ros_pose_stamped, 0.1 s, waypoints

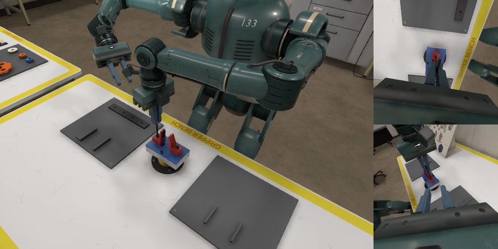R 398 -204 1021, 34 80 -50, 92 -39 0, 25. L 429 -44 966, 0 0 -100, -99 12 0, 4. Base. Camera 825 345 1459, -60 -42 -68, -59 80 3
right_pose: {position: {x: 0.3979, y: -0.2039, z: 1.0206}, orientation: {x: -0.722, y: -0.478, z: -0.416, w: 0.277}}
right_gripper: {position: 0.0255}
left_pose: {position: {x: 0.4290, y: -0.0444, z: 0.9662}, orientation: {x: -0.663, y: 0.748, z: 0.000, w: 0.002}}
left_gripper: {position: 0.0044}
base: {forward: 0.0000, left: 0.0000, turn_left: 0.000}

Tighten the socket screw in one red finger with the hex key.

right_pose: {position: {x: 0.3979, y: -0.2033, z: 1.0207}, orientation: {x: -0.722, y: -0.478, z: -0.417, w: 0.277}}
left_pose: {position: {x: 0.4291, y: -0.0443, z: 0.9622}, orientation: {x: -0.662, y: 0.750, z: 0.000, w: 0.001}}
left_gripper: {position: 0.0004}
base: {forward: -0.0001, left: 0.0003, turn_left: 0.000}
